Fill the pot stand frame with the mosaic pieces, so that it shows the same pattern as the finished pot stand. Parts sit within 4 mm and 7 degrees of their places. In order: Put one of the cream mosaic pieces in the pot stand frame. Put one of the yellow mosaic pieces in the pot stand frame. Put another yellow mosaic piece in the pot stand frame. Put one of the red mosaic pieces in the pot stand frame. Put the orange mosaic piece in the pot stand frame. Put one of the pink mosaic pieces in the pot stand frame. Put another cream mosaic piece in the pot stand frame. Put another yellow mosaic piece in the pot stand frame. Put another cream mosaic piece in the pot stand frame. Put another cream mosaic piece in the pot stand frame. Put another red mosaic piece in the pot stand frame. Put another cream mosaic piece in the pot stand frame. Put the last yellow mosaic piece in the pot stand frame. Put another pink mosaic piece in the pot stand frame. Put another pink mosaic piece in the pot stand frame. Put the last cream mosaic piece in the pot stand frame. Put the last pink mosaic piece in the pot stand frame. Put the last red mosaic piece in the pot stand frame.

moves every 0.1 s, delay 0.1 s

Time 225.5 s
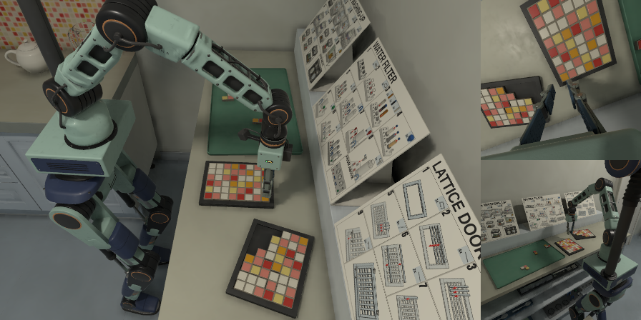C547 R522686401500600499521501598031e449566400

R508500550500497500500
R507500551500496500500
R506501548500497500497
R506502547501497500500
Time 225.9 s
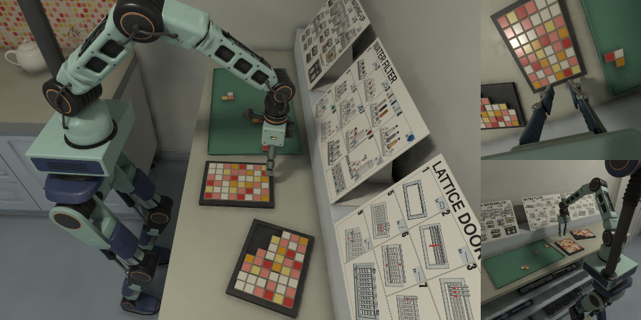C547 R525686425500600499516501599036e455566412

R508503547501497500500
R509505545500497500500
R509508545500497500500
R508509541500497499500
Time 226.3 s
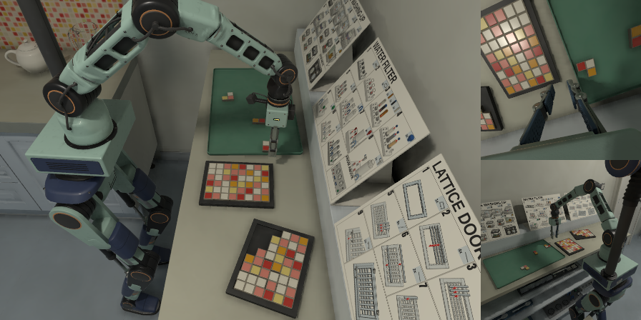C547 R528688443500600499512501599033e459569419

R507509537501497499500e511513515
R505509531
R503511523500499500500
R501509514500499500500
